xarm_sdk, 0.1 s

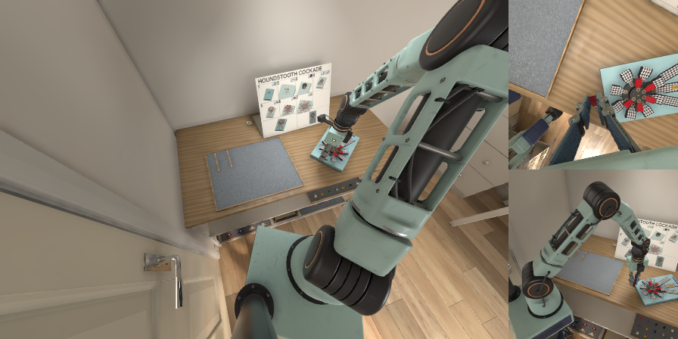R 506 -63 94, 0 0 -100, 94 -33 0, 15. Base. Camera -14 150 730, 50 11 -86, 22 -98 0
arm.set_servo_cartesian([506.1, -63.0, 93.5, -180.0, -0.1, 70.7])
arm.set_gripper_position(92)
base.move(0.0, 0.0, 0.0)

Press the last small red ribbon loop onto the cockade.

arm.set_servo_cartesian([538.7, -80.2, 94.2, -180.6, 0.2, 95.1])
arm.set_gripper_position(1)
base.move(-0.1, -0.2, 0.0)
